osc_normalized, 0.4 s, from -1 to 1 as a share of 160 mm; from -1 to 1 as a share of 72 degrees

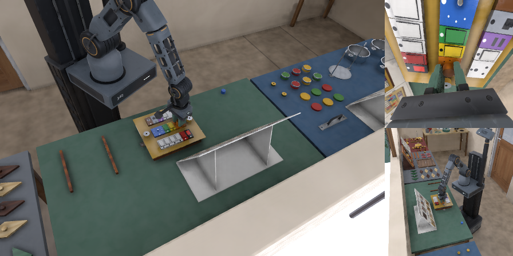R 449 32 76, 0 0 -100, -99 13 0, 23. Base. Camera 878 -543 919, -33 53 -78, 80 59 6

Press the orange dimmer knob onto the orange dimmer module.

[0.000, 0.000, 0.024, 0.000, -0.004, 0.000, 0.06, 0.000, 0.000, 0.000]
